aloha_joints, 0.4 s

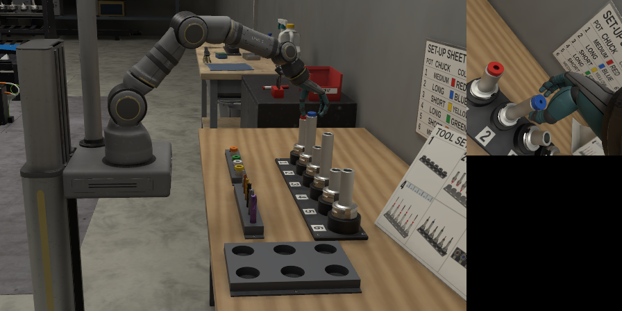R joints -7 34 14 78 -25 35 27, 617 165 211, 0 0 -100, 99 10 0, 42, tips 13 11 105, 21 66 105, 5 66 105. Torso joints 573. Base. Camera 211 -1543 616, 9 95 -30, 100 -9 2
[-0.130, 0.587, 0.247, 1.353, -0.440, 0.609, 0.474, 0.52, 0.013, 0.011, 0.105, 0.021, 0.066, 0.105, 0.005, 0.066, 0.105, 0.573, 0.000, 0.000, 0.000]

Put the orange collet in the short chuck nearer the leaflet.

[-0.126, 0.577, 0.253, 1.344, -0.433, 0.627, 0.465, 0.54, 0.012, 0.010, 0.105, 0.020, 0.067, 0.105, 0.005, 0.068, 0.106, 0.573, 0.000, 0.000, 0.000]
